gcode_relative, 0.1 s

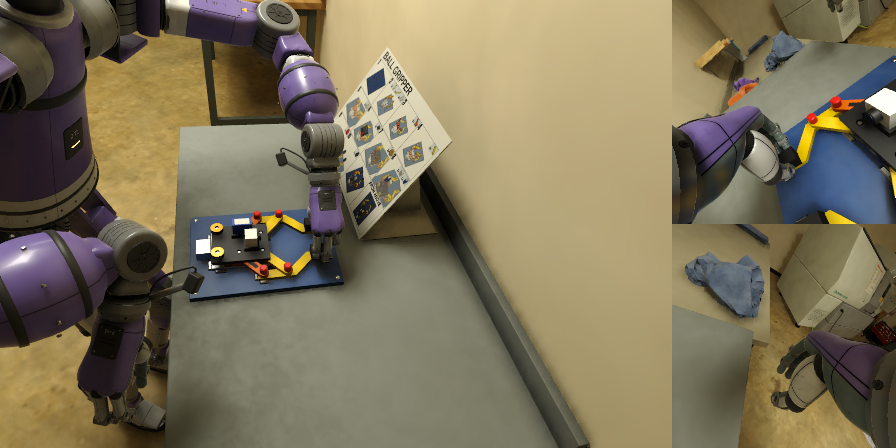R 341 -361 929, 0 0 -100, 2 -100 0, 28, tips 15 25 124, 24 68 125, 6 69 125, -10 40 66. L 516 36 881, 2 -1 -100, -41 91 -1, 16, tips 15 -31 124, 23 -62 125, 6 -62 125, -11 -43 56. Base. Camera 624 -582 1575, -9 71 -70, 97 22 10

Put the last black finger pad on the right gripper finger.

T2 G91 G1 X-0.4 Y0.2 Z-2.5 A0.0 B0.0 C0.0 S1.2
T2 M100 (thumb) -1.7 12.8 6.0
T2 M100 (index) 1.9 -6.5 2.5
T2 M100 (middle) 0.6 -6.5 3.7
